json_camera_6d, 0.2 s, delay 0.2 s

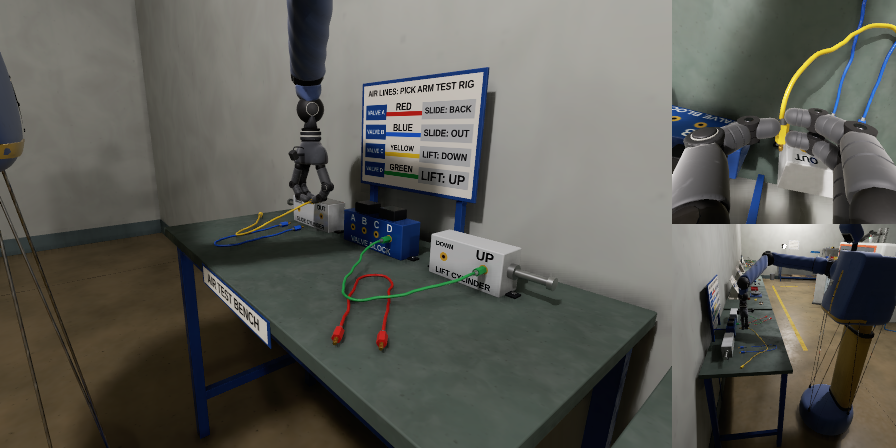R -72 -67 1113, 0 97 26, -76 -17 63, 5, tips 0 -16 160, 15 10 161, -15 13 161. Base. Camera 336, 0 -97 -25
{"arm": {"position": [-0.072, -0.067, 1.113], "rotation": [-0.655, 0.195, -0.730, -0.756, -0.168, 0.633], "gripper": 0.005, "thumb": [0.000, -0.016, 0.160], "index": [0.015, 0.010, 0.161], "middle": [-0.015, 0.013, 0.161]}, "base": [0.000, 0.000, 0.000]}

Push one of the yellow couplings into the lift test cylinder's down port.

{"arm": {"position": [-0.015, -0.045, 1.033], "rotation": [-0.680, 0.184, -0.709, -0.733, -0.173, 0.658], "gripper": 0.000, "thumb": [0.000, 0.005, 0.146], "index": [0.015, -0.007, 0.150], "middle": [-0.015, -0.006, 0.150]}, "base": [0.000, 0.000, 0.000]}
